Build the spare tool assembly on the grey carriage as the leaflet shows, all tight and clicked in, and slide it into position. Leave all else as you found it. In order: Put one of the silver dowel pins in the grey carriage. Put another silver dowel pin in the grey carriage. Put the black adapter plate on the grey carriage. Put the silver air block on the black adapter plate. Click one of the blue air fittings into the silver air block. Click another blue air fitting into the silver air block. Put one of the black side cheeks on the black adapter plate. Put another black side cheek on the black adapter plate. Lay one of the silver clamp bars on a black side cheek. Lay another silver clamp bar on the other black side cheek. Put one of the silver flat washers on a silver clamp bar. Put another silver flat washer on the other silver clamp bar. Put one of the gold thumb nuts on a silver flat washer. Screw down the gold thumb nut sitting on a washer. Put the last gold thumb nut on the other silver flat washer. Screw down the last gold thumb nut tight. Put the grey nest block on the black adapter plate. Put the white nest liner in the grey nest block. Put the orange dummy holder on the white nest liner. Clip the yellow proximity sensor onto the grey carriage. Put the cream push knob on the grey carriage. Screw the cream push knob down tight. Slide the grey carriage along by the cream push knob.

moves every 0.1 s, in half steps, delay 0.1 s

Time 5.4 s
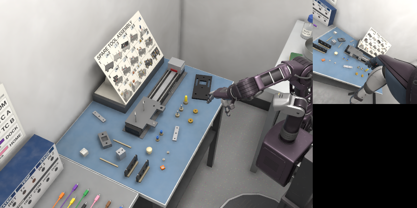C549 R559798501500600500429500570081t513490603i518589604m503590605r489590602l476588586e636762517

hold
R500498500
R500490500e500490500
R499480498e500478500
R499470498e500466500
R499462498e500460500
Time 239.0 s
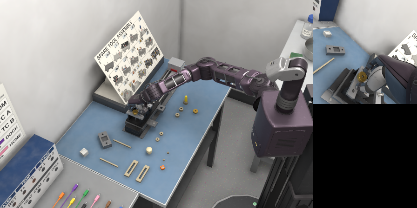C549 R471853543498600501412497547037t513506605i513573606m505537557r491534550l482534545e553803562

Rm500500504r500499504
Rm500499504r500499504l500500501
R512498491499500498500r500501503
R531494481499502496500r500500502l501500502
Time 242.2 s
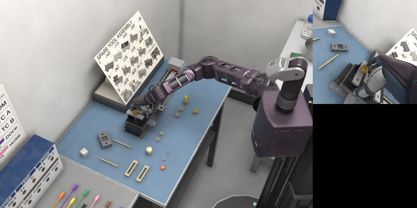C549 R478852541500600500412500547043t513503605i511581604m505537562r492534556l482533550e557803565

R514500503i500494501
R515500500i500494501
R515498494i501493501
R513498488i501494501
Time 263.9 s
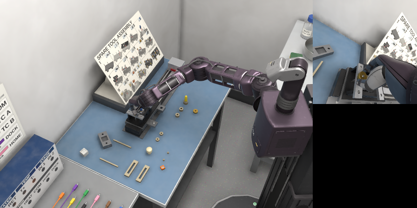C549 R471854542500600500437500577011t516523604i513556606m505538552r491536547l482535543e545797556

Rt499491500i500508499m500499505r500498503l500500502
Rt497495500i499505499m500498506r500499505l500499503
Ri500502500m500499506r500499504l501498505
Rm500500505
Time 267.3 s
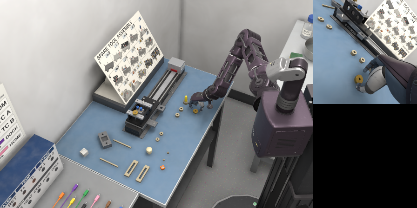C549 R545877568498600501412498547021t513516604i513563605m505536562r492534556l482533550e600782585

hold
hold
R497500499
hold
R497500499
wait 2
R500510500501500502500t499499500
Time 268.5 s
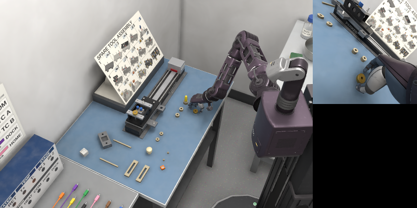C549 R545882568497600501412497547022t512515604i513563605m505536562r492534556l482533550e597785585

R499506498
R499504498
hold
hold
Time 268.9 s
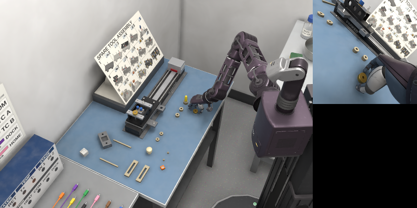C549 R545883568497600501412497547022t512515604i513563605m505536562r492534556l482533550e596786584

hold
Rt500512500i500489500
Rt500504500i500496500l501500500
Rt500503500i500496500
Ri500498500
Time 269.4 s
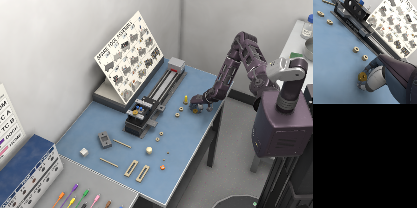C549 R545883568497600501412497547014t512521604i513558605m505536562r492534556l482533550e596785584

Rt501505499i501493499r500500499
Rt501510498i501489497m500500497r500500497l500500498
Rt501509498
Rt501509498l500500498
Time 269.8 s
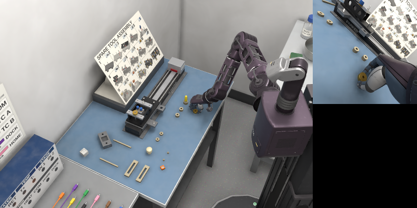C549 R545883568497600501412497547011t512522604i513554605m506536560r492534553l482533548e596785584

R501496497m500500497r500500498l500500498
R501492497r500500498
R499488498m500500497r500500498l501500498
R499484498
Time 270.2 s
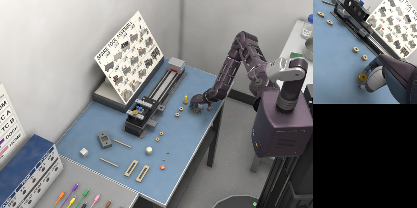C549 R545882568497600501412497547011t512522604i513554605m506537557r492534551l482533546e597785585

R499480498m500500497r500500498l500501498
R499476498
R499480498
Rm500501498r500501498l500501498
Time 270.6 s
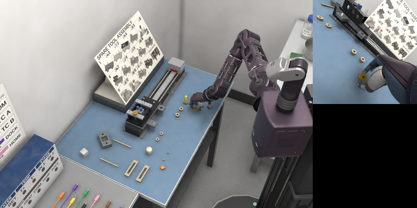C549 R545878568497600501412497547011t512522604i513554605m506537554r492533549l482534544e600782585

R499496498
R499498498
hold
R497498497r500501499
R479488496
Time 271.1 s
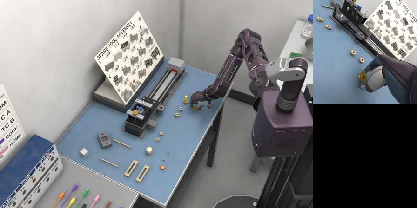C549 R545877568497600501412497547011t512522604i513554605m506538553r492534548l482535543e600782585

R456478492
R431464489
R413456487
R400450486
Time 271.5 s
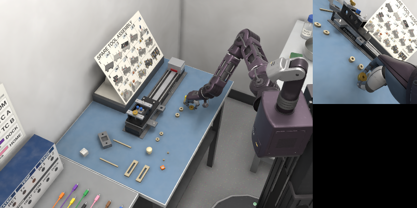C549 R535872567497600501412497547011t512522604i513554605m506538553r492535547l482535542e597783585

R391446486
R384442484
R386440483e429508485
R390442484
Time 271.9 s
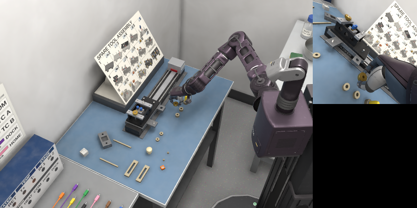C549 R513862564498600501412497547011t512522604i513554605m506538553r492535547l482535542e585786583

R395444486
R406452486
R416456488
R426462488
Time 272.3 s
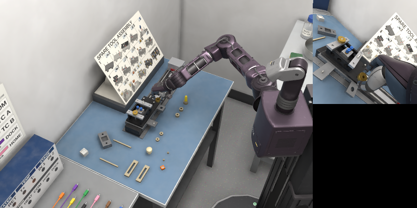C549 R493851562498600501412498547011t512522604i513554605m506538553r492535547l482535542e572786578

R438470490
R452488493
R465504494e469502482
R483508496e480502488
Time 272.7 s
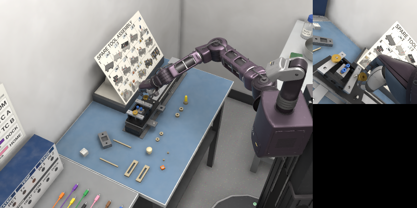C549 R480848561498600501412498547011t512522604i513554605m506538553r492535547l482535542e563787574

Re492496497
hold
hold
hold
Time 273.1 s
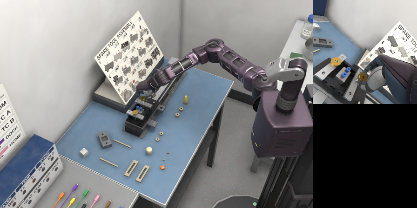C549 R480848560497600501412497547011t512522604i513554605m506538553r492535547l482535542e562786573

R501500497
hold
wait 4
R504496499
hold
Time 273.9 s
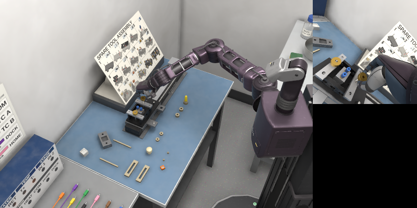C549 R479848560497600501412497547011t512522604i513554605m506538553r492535547l482535542e563786573

hold
R503498497
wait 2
R501500497
R501504497
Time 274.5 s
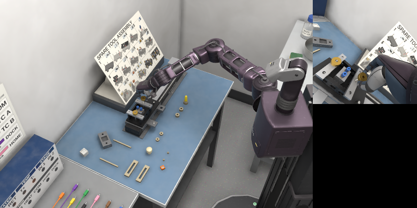C549 R480848560497600501412497547011t512522604i513554605m506538553r492535547l482535542e563786573

R500506496
R501506497
R501504497
R504502499
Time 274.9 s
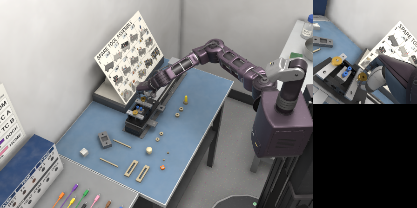C549 R480849560497600501412497547011t512522604i513554605m506538553r492535547l482535542e562787573

R502502499
R499500498
R500500496
R502500495
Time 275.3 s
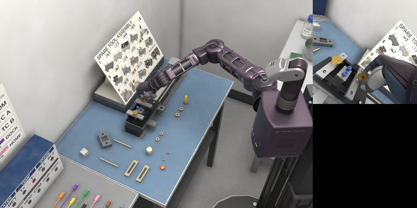C549 R480850560497600501412497547011t512522604i513554605m506538553r492535547l482535542e562787573

R505502496
R504502499
R502504499
R500506500
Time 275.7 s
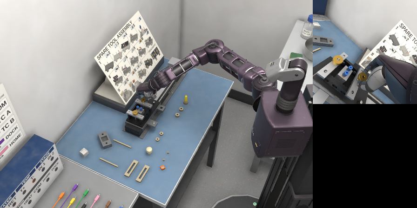C549 R480851560497600501412497547011t512522604i513554605m506538553r492535547l482535542e562787573

R501508497
R501508497
hold
R502502499t500509498r499501500
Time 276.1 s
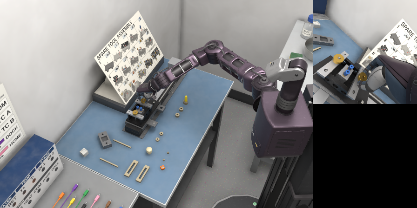C549 R480852560498600501412497547011t512522604i513554605m506538553r492535547l482535542e562788573

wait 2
R501502497t500507499i501494499
Rt500502500i500498500
Rt500499500i500501500
Rt500497500i500503500
Rt500495500i500505500
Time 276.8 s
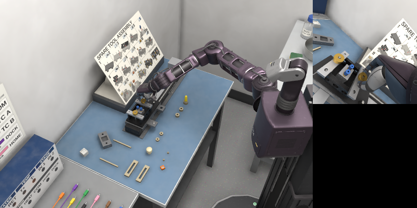C549 R480853560497600501412497547013t512521604i512556605m506538553r491536547l482535542e562788573

Rt500482500i500518500m500499504r501498502l500499503
Rt501483500i500518500m500498506r501498503
Rm500498506r500500504l501498505
Rm500500505r500500503l500499502
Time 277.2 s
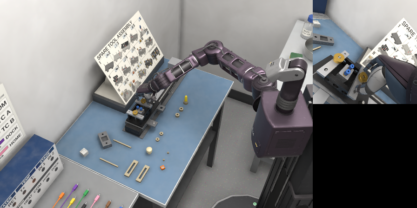C549 R480853560497600501412497547036t512506605i512573605m506536557r492534549l482534545e562788573

Rt500499500m500501504
R506498498r500500502l500500501
R522496489499500496500r500500502
R539494480498502494500
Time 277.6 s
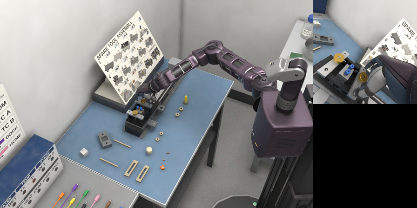C549 R480853560498600501412497547040t513503604i512575605m506536562r492534552l482533547e563788573

R539494484r500500502l500500501
R529496497499500498500l500500501
R520498503l500500501
R519500503i500494501r500500501l500500501
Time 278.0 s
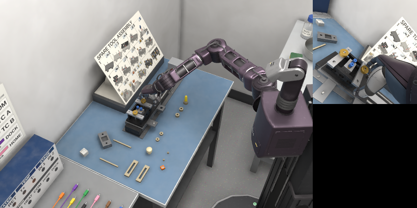C549 R486852558500600500412500547043t512503604i513581605m506537562r492534554l482533549e566787575

R518500501i500492501r500499501
R518498497i500491501
R516498491i500490501l501500501
R512498487i501489501
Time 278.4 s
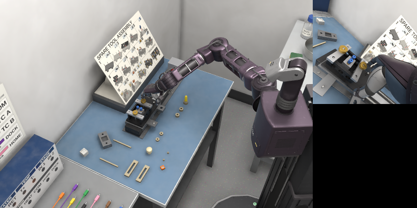C549 R489852559500600500412500547042t512503604i512580605m506537562r492534555l482533549e569787577

R508498482i502490501
R504498479
R500500478
R494500479i502499501
